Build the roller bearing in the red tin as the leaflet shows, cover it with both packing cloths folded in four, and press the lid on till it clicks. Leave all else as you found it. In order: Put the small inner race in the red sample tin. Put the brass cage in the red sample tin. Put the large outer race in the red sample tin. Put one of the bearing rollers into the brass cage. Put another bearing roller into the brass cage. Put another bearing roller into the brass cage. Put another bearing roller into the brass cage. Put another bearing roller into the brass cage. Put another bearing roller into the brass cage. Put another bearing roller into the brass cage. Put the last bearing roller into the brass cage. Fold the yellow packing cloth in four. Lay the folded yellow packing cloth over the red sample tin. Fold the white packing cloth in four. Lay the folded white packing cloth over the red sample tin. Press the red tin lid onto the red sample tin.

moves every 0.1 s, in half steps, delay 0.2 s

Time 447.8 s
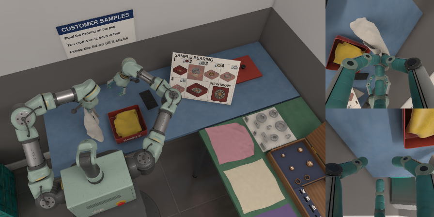C558 R433840498458590506461488409050t500467647i529517647m471517647e513804454 L407802443474593526406470513002t500510644i507497643m492496643e364739388

hold
hold
hold
hold
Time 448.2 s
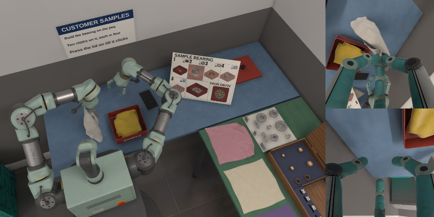C558 R433840498458590506461488409050t500467647i529517647m471517647e513804454 L407802443474593526406470513002t500510644i507497643m492496643e364739388

hold
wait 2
R497498497501500498500 L491504495
R495500496501500496500 L483510494
R491502495500502494500 L472518494498500499500
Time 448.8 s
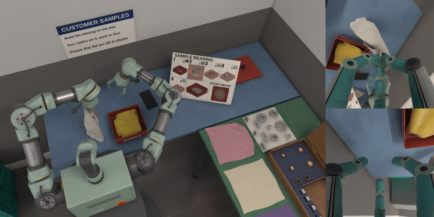C558 R433840498458590506461488409050t500467647i529517647m471517647e513804454 L407802443474593526406470513002t500510644i507497643m492496643e364739388

R489504494499502491500 L463524495496500499500
R485504494499502491500 L457528495
R483504494499500491500 L453534493496500500500
R484506492499502491500 L452536493494500500500
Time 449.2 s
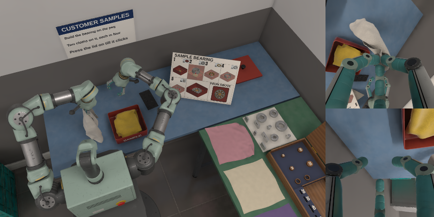C558 R432841498460592506460489409050t500467647i529517647m471517647e511804454 L403805442474593525405470513002t500510644i507497643m492496643e361740388

R484506492498502489500 L450540490494498500500
R481508489498502489500 L446544491494498500500
R477508487497502486500 L442548489494498500500
R475510487497502486500 L438552490494500498500
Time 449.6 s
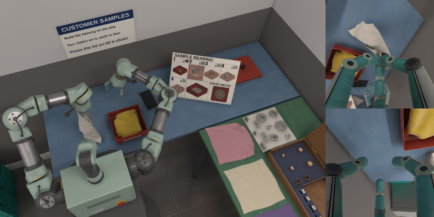C558 R430842497466594506459491409050t500467647i529517647m471517647e506802456 L394812441474594522405471514002t500510644i507497643m492496643e352744389

R473510486497502486500 L438554488492500497500
R472512483497502486500 L436558489492500497500
R469512480499502487500 L436560489492498499500
R467512479497502484500 L434564488492498499500e452536502
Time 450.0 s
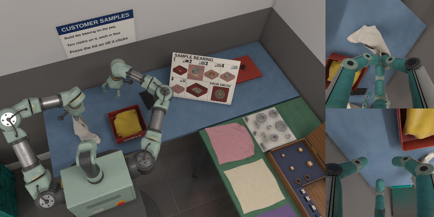C558 R426844495474596504457492410050t500467647i529517647m471517647e500800457 L384822440475595518405472514002t500510644i507497643m492496643e342749390

R465512479497502484500 L434564488492498499500
R463512478497502484500 L432564488492500499500
R463512478497502484500 L432564488492500499500
R463514478497502486500 L432564488492500499500
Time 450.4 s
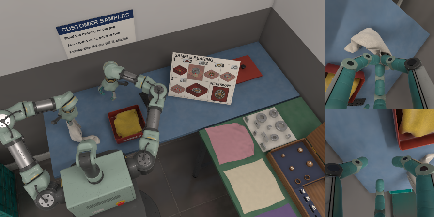C558 R421847492483598503455495411050t500467647i529517647m471517647e492798459 L374832438475596513405474515002t500510644i507497643m492496643e334755389

R464512476499502487500 L432564488494500500500
R464514476499502491500 L430564487494504498500
R464512476498502493500 L430562487495506496500
R463514478498502495500 L430562487493508495500
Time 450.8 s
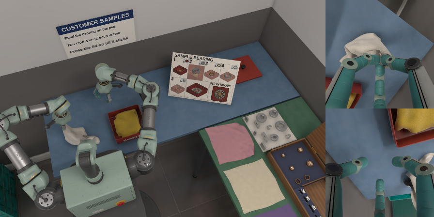C558 R415850489491600501454497411050t500467647i529517647m471517647e484797459 L362844437476597509405475516002t500510644i507497643m492496643e325762388

R463514478500502496500 L432560488493510495500
R465512479500502496500 L434558488493510495500
R466512477500502496500 L436556489493508495500
R467512475 L438554488495508496500
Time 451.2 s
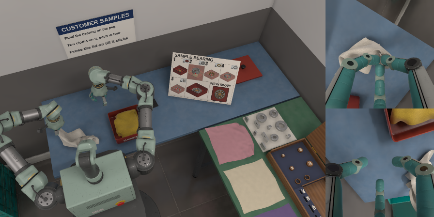C558 R409853485494600501453498412050t500467647i529517647m471517647e478797459 L351855435479598506405478522002t500510644i507497643m492496643e316770384

R466512477500502496500 L440552489495508496500
R468512477 L443548487495508496500
R469510480500502496500 L447546489495506496500
R471510481 L452542491495506496500e468548484
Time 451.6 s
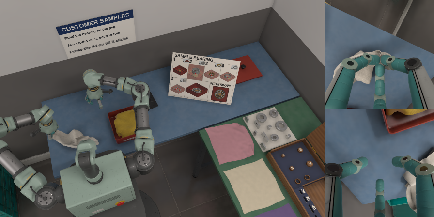C558 R404855482496600500452499412050t500467647i529517647m471517647e473798459 L341863433482598504405481527002t500510644i507497643m492496643e311775382

R472508483 L456538492497506497500
R474508484501500498500 L460534494497506497500
R478506485 L464530493
R481504487499502497500 L468526495496504499500
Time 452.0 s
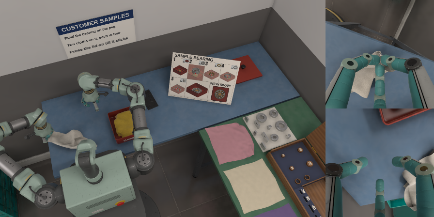C558 R398857479498600500451499413050t500467647i529517647m471517647e467798458 L333871432485599502406485531002t500510644i507497643m492496643e305782378

R485504488 L474520495e488528493
L484514496498502499500
R498500495 L492506497
hold
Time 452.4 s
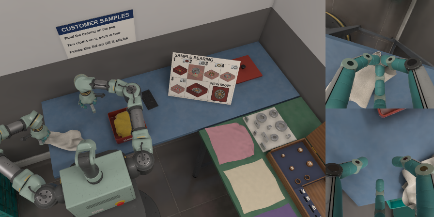C558 R394858477500600500451500413050t500467647i529517647m471517647e463798458 L327876431486599500407487533002t500510644i507497643m492496643e303786376

hold
hold
hold
hold
